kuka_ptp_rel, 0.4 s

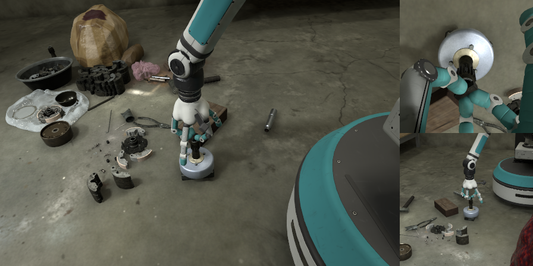R joints 39 53 93 0 34 1, 501 -353 152, 0 0 -100, 77 -64 0, 8, tips 0 -12 132, 94 -30 143, 7 9 132, -7 9 132, -94 -30 143. Torso joints 70. Camera 513 219 686, -4 -74 -67, -99 10 -5

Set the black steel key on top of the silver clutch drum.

PTP_REL {A1 0.04, A2 0.52, A3 -0.10, A4 0.00, A5 -0.42, A6 -0.05}
GRIP(0.0)
